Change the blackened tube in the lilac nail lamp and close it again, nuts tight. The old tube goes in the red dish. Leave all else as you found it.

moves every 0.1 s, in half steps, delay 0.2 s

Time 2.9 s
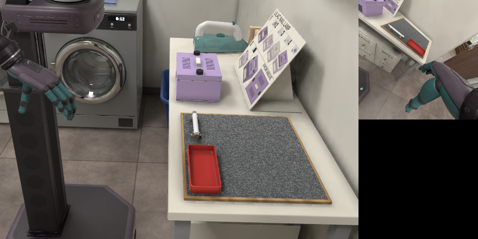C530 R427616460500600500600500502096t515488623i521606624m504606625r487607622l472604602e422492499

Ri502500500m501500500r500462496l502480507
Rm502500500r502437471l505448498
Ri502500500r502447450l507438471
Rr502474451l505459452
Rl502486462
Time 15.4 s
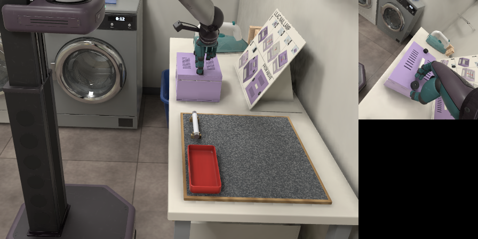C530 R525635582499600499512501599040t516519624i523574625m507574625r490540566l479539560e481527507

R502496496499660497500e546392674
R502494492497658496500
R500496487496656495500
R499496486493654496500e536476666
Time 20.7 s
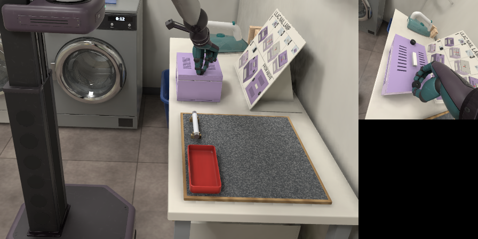C530 R526637582500600499533501594018t514529624i523561624m505562623r490543556l478542551e481519511

R496498500501344503500
R496498500501344503500
R495498502501344503500
R495498502501344503500
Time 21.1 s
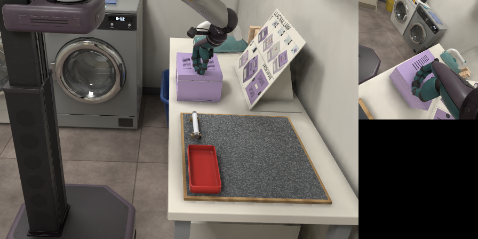C530 R526637582501600499449501586018t516530624i523562624m506563623r490543556l478542551e486536510

R495496502498344504500
R495498502498348504500
R493498501498366504500e534494593
R493498501498390504500
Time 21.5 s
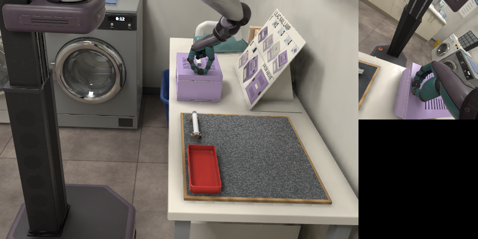C530 R526637582501600501401501517018t517530624i523562624m506562623r490543556l478542551e497540527

R494498499499428502500t499519494i499493498m500496499
R494498499
hold
hold
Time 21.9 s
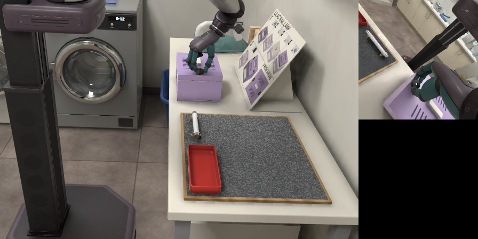C530 R526637582500600501408500461018t518529624i523562624m506562623r490543556l478542551e501539539

hold
Rt497519494
Rt498510497i499496499m500498499
Rt501500500i500500501m500499500
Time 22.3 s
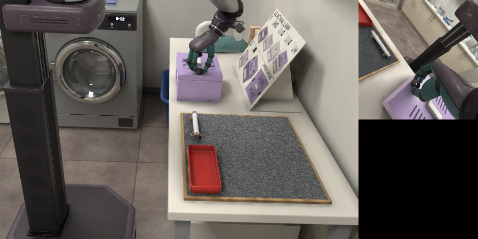C530 R526637582500600500409500458018t518529624i523562624m506562624r490543556l478542551e502538540

R494496499499510502500t501498500i500502500m500502500
R494492499499528502500t500497500i500504500m500505500e497510485
R496488498500554500500t499492500i500510500m500510501r500499502l500499501e492508468
R498486499500584500500t497492500m500509501r500500504l501497503e484508449
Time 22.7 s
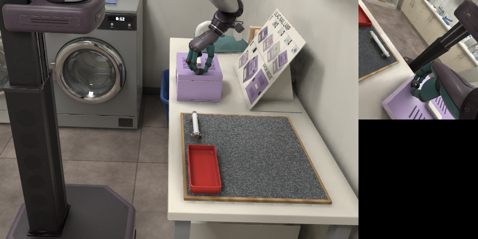C530 R526636582500600500408500460022t518526624i523563625m506563624r490543556l478542551e502538540

R499488497500608500500r500499503l500499504e474504430
R499492497500628500500t498498500m501503501r500498506l501499503e464506410
R499496497500640500500t499501500i500501500r500498505l500501504
R500496500500646500500r500499505l501499504
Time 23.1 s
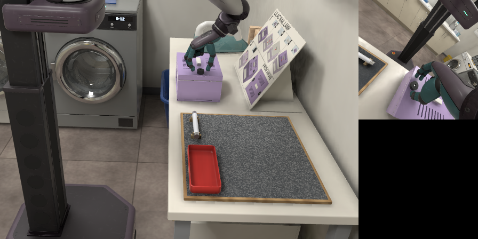C530 R525635582500600500400500506039t516518624i523573625m506572625r490542560l478540554e500539533

R499496502502648501500m500501500r500500502l501499504
R497496501503648499500r500500502
R496496498503648499500
R496496498501650498500
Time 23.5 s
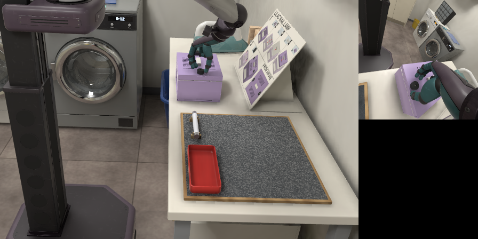C530 R526635582500600499435501576039t515519624i523573625m506574625r490540565l479539559e491537517

R496496498503650499500
R497498501503648499500
R497498501503648499500
R497498501501648498500
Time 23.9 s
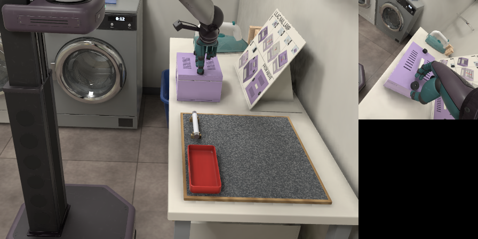C530 R525634582499600499513501599039t515519624i523574625m506574625r490540566l479539560e481527507

R499496497499650497500e542390663
R499496493497650496500
R499496488495650497500
R499496486494648499500e536468671
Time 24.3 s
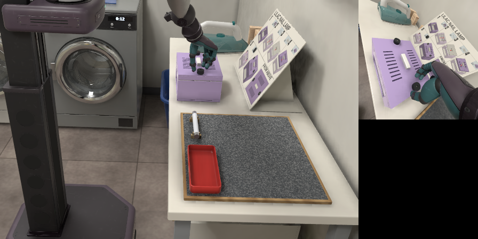C530 R525635584498600502582500557039t515519624i523574625m506574625r490540566l479539560e483508522

R497496489494648499500e530488652
R496498491494648499500e525506627
R494500494496648500500e526522600
R489500499496648503500e527536573
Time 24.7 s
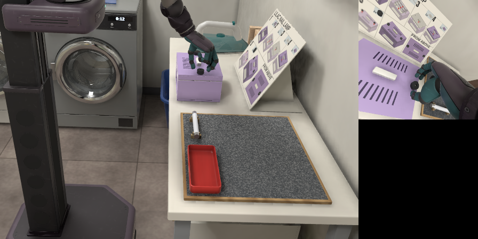C530 R526634582500600502597500478039t515519624i523574625m506574625r490540566l479539560e490501548

R488500501496648503500e530546550
R487500502498648504500
R489500503498648504500
R492500502501648503500
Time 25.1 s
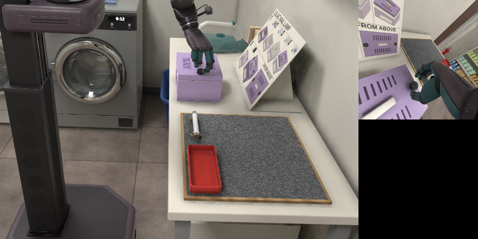C530 R526634582501600500549500413039t515519624i523574625m506574625r490540566l479539560e494506561

R494500503501648503500
R495498502501646503500
R496500503501646503500
R497500501501648503500
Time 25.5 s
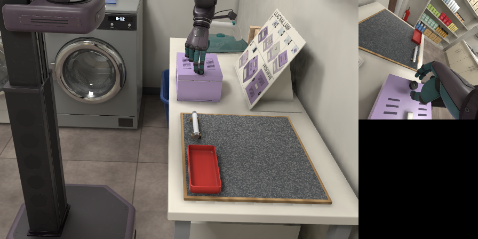C530 R526634582501600500468500405039t515519624i523574625m506574625r490540566l479539560e498515562

R497504501502642501500
R498506499502630501500e505554410
R498508499502610501500e500556402
R499510497502584501500e497552412
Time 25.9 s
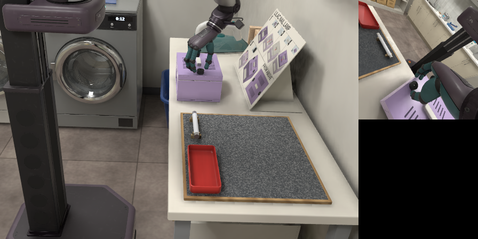C530 R525635582500600500409500458039t515519624i523574625m506574625r490540566l479539560e501523555

R501508498502556501500e494538438
Re497524467
R498502499500512500500
hold
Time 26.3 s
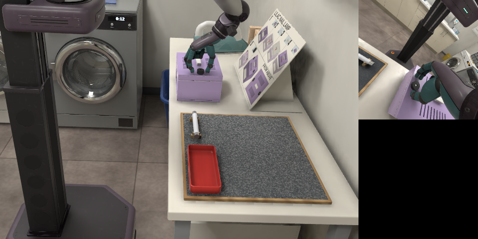C530 R525636582500600500400500502039t515519624i523574625m506574625r490540566l479539560e501530542

hold
hold
Rt500506500i500495500m500494500
R500498500500496500500t500512500i500489500m500488500
R500498500500486500500t500512500i500489500m500488500
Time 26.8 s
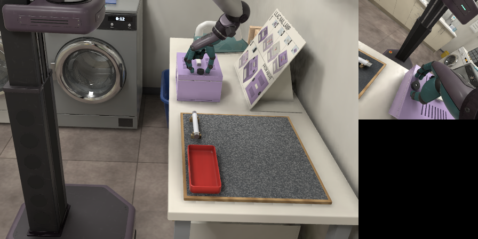C530 R525637582500600500400500505039t515520624i523573625m506574625r490540566l479539560e500531540

R500500500500472500500t500503500i500498500m500499500
R497500501500450500500t500504499m500502499r500500499l500500499
R499500502500424500500t501511496i499499499m500498498r500500497l500500498
R499500502500396500500t501519493i499494497m500493496l501500497
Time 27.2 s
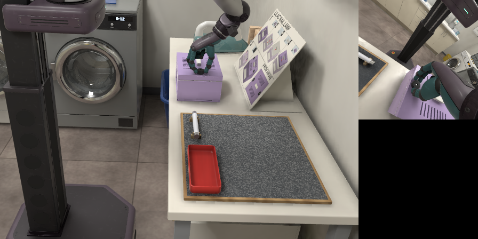C530 R526637582500600500400500496023t516527625i524565625m506565626r490540566l479539559e501532541

R499500502500374500500r500500497
R496498500500360500500t499519494i499492498m499491497r500500497l501501497
R496496500500354500500r500500497
R496496500497354501500r500500497l500500498
